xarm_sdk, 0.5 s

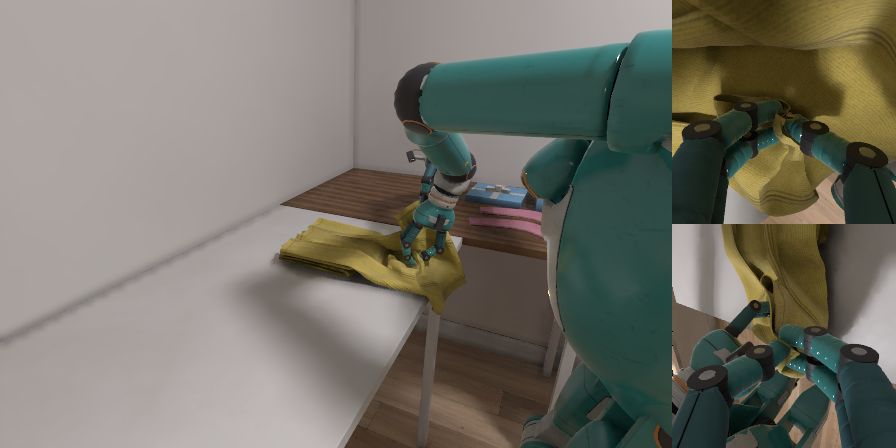R 416 -229 916, 5 67 -74, 5 -75 -66, 0, tips 0 -3 142, 12 4 145, -12 7 146. L 397 -128 810, 30 6 -95, -79 -54 -29, 2, tips 0 9 144, 12 -10 146, -12 -10 145. Base. Camera 158 694 1229, 44 -82 -37, -88 -48 -1
right.set_servo_cartesian([415.6, -228.6, 915.7, -138.2, -4.0, 0.4])
right.set_gripper_position(0)
right.move_thumb(0.0, -3.4, 142.2)
right.move_index(11.5, 4.4, 144.8)
right.move_middle(-11.5, 6.8, 145.7)
left.set_servo_cartesian([397.1, -128.4, 809.6, -163.3, -6.6, -58.0])
left.set_gripper_position(11)
left.move_thumb(0.0, 9.1, 143.6)
left.move_index(11.5, -9.7, 145.9)
left.move_middle(-11.5, -9.6, 145.4)
base.move(0.0, 0.0, 0.0)

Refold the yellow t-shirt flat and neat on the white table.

right.set_servo_cartesian([415.6, -228.8, 915.8, -138.2, -4.0, 0.4])
right.move_thumb(0.0, 11.4, 133.7)
right.move_index(11.5, -8.1, 138.6)
right.move_middle(-11.5, -7.8, 138.2)
left.set_servo_cartesian([384.8, -138.1, 811.8, -167.8, -6.3, -57.5])
left.set_gripper_position(150)
left.move_thumb(0.0, 19.9, 145.5)
left.move_index(11.5, -19.7, 146.7)
left.move_middle(-11.5, -19.6, 146.6)
base.move(0.1, 0.0, 0.0)
